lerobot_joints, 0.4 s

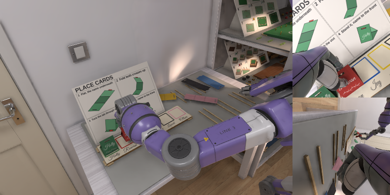R joints 24 80 -36 132 4 -7 -20, 421 -191 871, 86 6 -50, -9 99 -4, 0, tips 22 44 81, 17 48 125, 6 44 74, -10 40 66. L joints 70 72 -40 82 78 -58 -2, 543 471 903, -6 0 -100, -99 9 6, 14, tips 16 -33 125, 21 -62 125, 4 -62 124, -12 -58 122. Torso joints 411. Base. Camera -77 703 1531, 71 -40 -58, -54 -84 -9
{"right_j1.pos": 23.9, "right_j2.pos": 80.5, "right_j3.pos": -35.7, "right_j4.pos": 132.1, "right_j5.pos": 3.9, "right_j6.pos": -7.0, "right_j7.pos": -19.9, "right_grip.pos": 0, "right_thumb_x.pos": 21.5, "right_thumb_y.pos": 44.0, "right_thumb_z.pos": 80.5, "right_index_x.pos": 17.1, "right_index_y.pos": 48.3, "right_index_z.pos": 124.7, "right_middle_x.pos": 5.9, "right_middle_y.pos": 43.8, "right_middle_z.pos": 74.4, "right_ring_x.pos": -9.7, "right_ring_y.pos": 39.8, "right_ring_z.pos": 66.4, "left_j1.pos": 70.1, "left_j2.pos": 72.1, "left_j3.pos": -40.4, "left_j4.pos": 81.5, "left_j5.pos": 77.9, "left_j6.pos": -57.5, "left_j7.pos": -2.0, "left_grip.pos": 14, "left_thumb_x.pos": 15.6, "left_thumb_y.pos": -32.8, "left_thumb_z.pos": 124.6, "left_index_x.pos": 21.4, "left_index_y.pos": -61.6, "left_index_z.pos": 125.3, "left_middle_x.pos": 4.0, "left_middle_y.pos": -61.7, "left_middle_z.pos": 124.5, "left_ring_x.pos": -12.4, "left_ring_y.pos": -57.9, "left_ring_z.pos": 121.6, "t1.pos": 411.4, "forward.pos": 0.0, "left.pos": 0.0, "turn_left.pos": 0.0}

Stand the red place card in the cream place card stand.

{"right_j1.pos": 23.8, "right_j2.pos": 80.5, "right_j3.pos": -35.6, "right_j4.pos": 132.1, "right_j5.pos": 3.9, "right_j6.pos": -7.0, "right_j7.pos": -19.8, "right_grip.pos": 0, "right_thumb_x.pos": 21.5, "right_thumb_y.pos": 44.1, "right_thumb_z.pos": 80.6, "right_index_x.pos": 17.0, "right_index_y.pos": 47.4, "right_index_z.pos": 124.0, "right_middle_x.pos": 5.9, "right_middle_y.pos": 43.7, "right_middle_z.pos": 75.0, "right_ring_x.pos": -9.7, "right_ring_y.pos": 39.8, "right_ring_z.pos": 66.4, "left_j1.pos": 71.6, "left_j2.pos": 67.5, "left_j3.pos": -40.6, "left_j4.pos": 72.7, "left_j5.pos": 75.4, "left_j6.pos": -56.4, "left_j7.pos": -4.7, "left_grip.pos": 0, "left_thumb_x.pos": 14.6, "left_thumb_y.pos": -38.8, "left_thumb_z.pos": 122.6, "left_index_x.pos": 20.4, "left_index_y.pos": -56.6, "left_index_z.pos": 123.3, "left_middle_x.pos": 4.1, "left_middle_y.pos": -61.0, "left_middle_z.pos": 125.0, "left_ring_x.pos": -12.8, "left_ring_y.pos": -56.7, "left_ring_z.pos": 120.8, "t1.pos": 411.4, "forward.pos": -0.2, "left.pos": -0.1, "turn_left.pos": 0.0}
